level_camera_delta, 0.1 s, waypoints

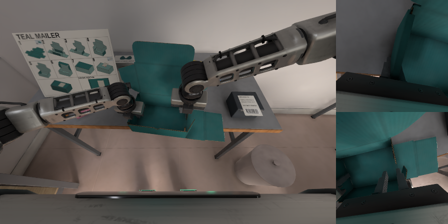R 70 405 282, 3 98 22, 99 0 -13, 24. L -152 502 317, 3 97 22, 99 0 -14, 9. Base. Head 0 56. Camera 523, 0 83 56, 100 0 0

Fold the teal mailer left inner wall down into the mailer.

R526501478496500500492 L500503499502499500499 B500500500
